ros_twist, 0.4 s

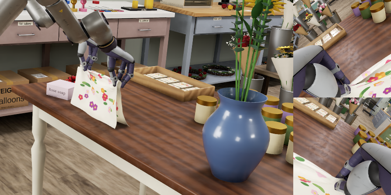R 600 -87 160, 1 7 -100, 98 17 2, 0, tips 16 43 137, 23 56 138, 5 54 137, -12 53 134. L 559 130 159, 2 -7 -100, -98 -19 -1, 0, tips 17 -40 137, 23 -54 138, 5 -51 137, -12 -52 134. Camera -39 -1638 626, 42 86 -29, 91 -41 10

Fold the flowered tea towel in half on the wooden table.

right_twist: {linear: {x: -0.174, y: -0.018, z: 0.046}, angular: {x: 0.00, y: 0.00, z: 0.00}}
right_gripper: {position: 0.000}
right_thumb: {thumb_x: 0.000, thumb_y: 0.000, thumb_z: 0.000}
right_index: {index_x: 0.000, index_y: 0.000, index_z: 0.000}
right_middle: {middle_x: 0.000, middle_y: 0.000, middle_z: 0.000}
right_ring: {ring_x: 0.000, ring_y: 0.000, ring_z: 0.000}
left_twist: {linear: {x: -0.176, y: -0.016, z: 0.049}, angular: {x: 0.00, y: 0.00, z: 0.00}}
left_gripper: {position: 0.000}
left_thumb: {thumb_x: 0.000, thumb_y: 0.000, thumb_z: 0.000}
left_index: {index_x: 0.000, index_y: 0.000, index_z: 0.000}
left_middle: {middle_x: 0.000, middle_y: 0.000, middle_z: 0.000}
left_ring: {ring_x: 0.000, ring_y: 0.000, ring_z: 0.000}
